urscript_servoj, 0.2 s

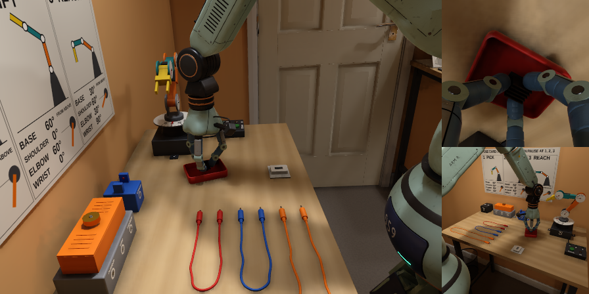R joints 28 35 101 8 35 -50, 435 -239 32, 2 0 -100, 96 29 2, 17, tips 0 -15 146, 15 9 146, -16 9 146. Torso joints 265. Base. Camera 371 509 433, 3 -90 -43, -100 0 -6
servoj([0.4847, 0.6121, 1.7644, 0.1375, 0.6191, -0.8811])
rq_move(224)
set_thumb([0.000, -0.015, 0.146])
set_index([0.015, 0.009, 0.146])
set_middle([-0.016, 0.009, 0.146])
set_torso([0.265])
set_base([0.000, 0.000, 0.0000])

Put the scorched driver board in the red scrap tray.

servoj([0.4839, 0.6152, 1.7647, 0.1373, 0.6149, -0.8800])
rq_move(251)
set_thumb([0.000, -0.012, 0.144])
set_index([0.010, 0.007, 0.144])
set_middle([-0.011, 0.007, 0.144])
